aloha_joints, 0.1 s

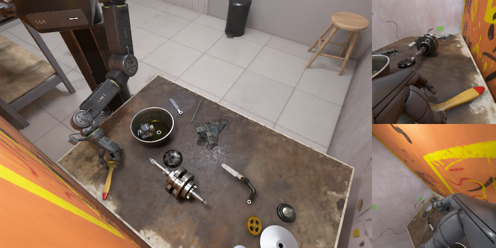R joints 160 17 -134 107 -15 11 -96, 471 96 619, -5 95 -31, 92 -8 -39, 81, tips 13 -10 103, 18 89 104, 3 89 105, -11 90 102, -24 88 86. L joints 20 0 -37 72 -37 -77 130, 567 97 32, 54 -14 -83, -24 -97 0, 22, tips 12 -15 104, 13 -64 105, 5 -36 62, -8 -34 55, -18 -32 51. Torso joints 648. Camera 945 339 753, -58 9 -81, 17 98 -2
[0.341, -0.008, -0.642, 1.252, -0.639, -1.340, 2.261, 0.28, 0.012, -0.015, 0.104, 0.013, -0.064, 0.105, 0.005, -0.036, 0.062, -0.008, -0.034, 0.055, -0.018, -0.032, 0.051, 2.784, 0.299, -2.339, 1.868, -0.258, 0.197, -1.673, 1.00, 0.013, -0.010, 0.103, 0.018, 0.089, 0.104, 0.003, 0.089, 0.105, -0.011, 0.090, 0.102, -0.024, 0.088, 0.086, 0.648]

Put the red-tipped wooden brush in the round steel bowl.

[0.415, -0.040, -0.669, 1.094, -0.609, -1.335, 2.322, 0.28, 0.012, -0.015, 0.104, 0.013, -0.064, 0.105, 0.005, -0.036, 0.062, -0.008, -0.034, 0.055, -0.018, -0.032, 0.051, 2.784, 0.299, -2.339, 1.869, -0.258, 0.196, -1.673, 1.00, 0.013, -0.010, 0.103, 0.018, 0.089, 0.104, 0.003, 0.089, 0.105, -0.011, 0.090, 0.102, -0.024, 0.088, 0.086, 0.648]
